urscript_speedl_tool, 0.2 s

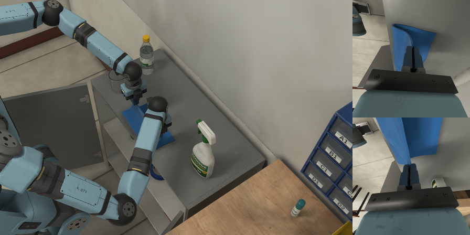R -28 1283 891, -1 100 0, 86 0 52, 3. L -134 1282 1061, 0 100 0, 85 1 52, 3. Camera 2178, 3 80 60, 100 -4 0

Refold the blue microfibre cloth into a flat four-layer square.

speedl(in_tool([-0.002, 0.099, 0.069, 0.00, 0.00, 0.00]), a=5) # right
rq_move(255) # right
speedl(in_tool([0.001, 0.105, 0.070, -0.01, -0.01, 0.00]), a=5) # left
rq_move(243) # left
